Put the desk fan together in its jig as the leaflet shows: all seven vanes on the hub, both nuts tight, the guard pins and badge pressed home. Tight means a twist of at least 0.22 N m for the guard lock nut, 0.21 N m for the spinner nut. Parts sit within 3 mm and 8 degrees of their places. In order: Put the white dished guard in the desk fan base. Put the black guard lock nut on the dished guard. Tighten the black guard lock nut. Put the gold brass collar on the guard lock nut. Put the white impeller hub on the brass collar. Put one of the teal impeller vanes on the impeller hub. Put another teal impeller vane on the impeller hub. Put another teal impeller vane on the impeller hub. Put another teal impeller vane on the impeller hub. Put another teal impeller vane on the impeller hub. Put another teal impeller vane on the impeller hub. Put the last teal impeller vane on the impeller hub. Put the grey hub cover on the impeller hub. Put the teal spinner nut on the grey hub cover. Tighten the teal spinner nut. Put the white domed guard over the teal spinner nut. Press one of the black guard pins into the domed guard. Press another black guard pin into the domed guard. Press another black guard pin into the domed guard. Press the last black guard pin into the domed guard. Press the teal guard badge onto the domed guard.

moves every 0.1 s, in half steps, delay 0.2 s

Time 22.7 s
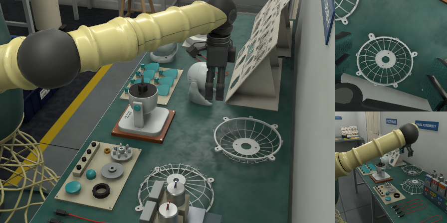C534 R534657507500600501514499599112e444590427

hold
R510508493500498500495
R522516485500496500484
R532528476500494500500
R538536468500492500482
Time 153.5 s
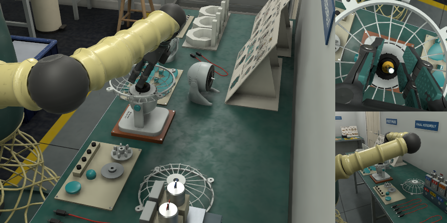C534 R477663537456589512526500597034e447602424

R493442490500494497500
R491452478500488494506
R490474466501482489500
R489496456502476485511
R485506448502472485500
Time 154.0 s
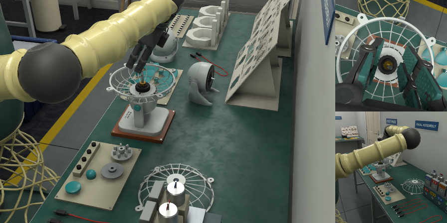C534 R475649535458590510522499598034e443596422

R484508444502472485508
R486506446502472485500
R485506448501472483505
R485508448501472483500
R484510447502472485505
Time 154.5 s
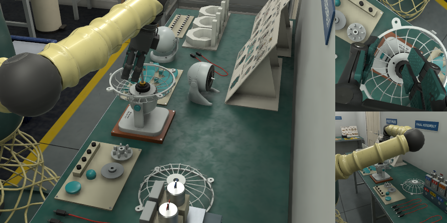C534 R471650519472596503493495600053e434596408

R484508447502472485500
R485506448502472482505
R484506450502472482500
R484508450502472485505
R485514451501472486500
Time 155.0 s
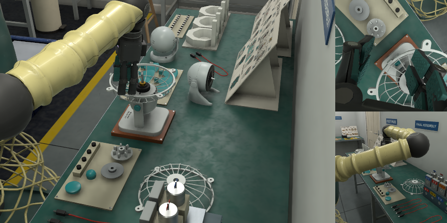C534 R468652506487599500469496595064e425599397

R486524458502474487504
R490546474500478492500
R495568488499482496504
R499584499500484500500e505546490
R499588499500486500500e509550492
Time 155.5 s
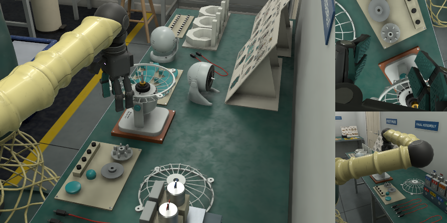C534 R464661494500600500444500583075e415606384

R497592497500490500500e507548493
R497590497500494500500e506544495
R497582503e509542498
R500568506
R500554506
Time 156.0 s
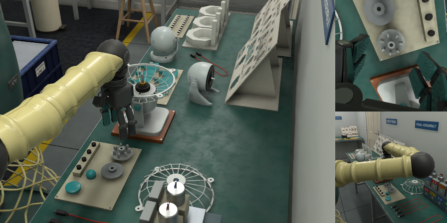C534 R463683493499600500436500577076e417617383

R500536503
R499516501
hold
R500500500
hold
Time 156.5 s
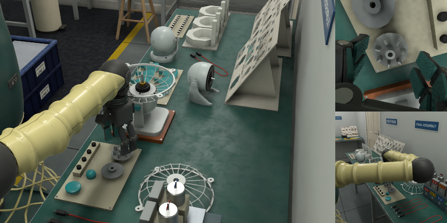C534 R463696494500600500436500577076e419623383

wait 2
R501506501
R501514501
R501520501
R501524501
R501528501
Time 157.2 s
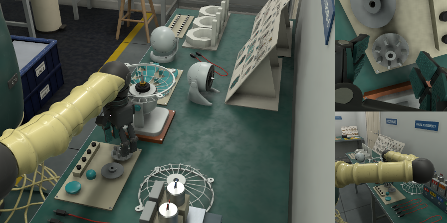C534 R463698494500600500436500577076e419624384

R501528501
R501522501
R499516501e500516497
R499508501
hold
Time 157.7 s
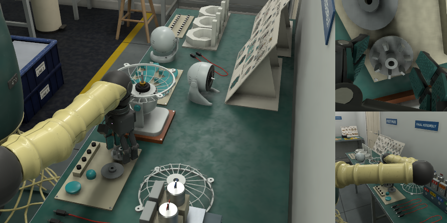C534 R464705494500600500436500577076e420627384

hold
hold
R500500500500500500460
R500500500500500500460
R500500500500500500460
R500500500500500500490
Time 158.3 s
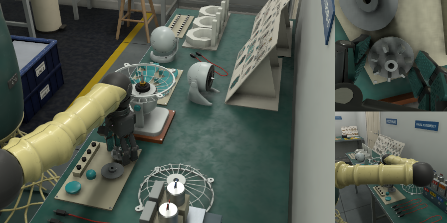C534 R464706494500600500436500577066e420628384

R500500500500500500490
R499500501500500500490
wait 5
R501488501
R501474501
R500460500
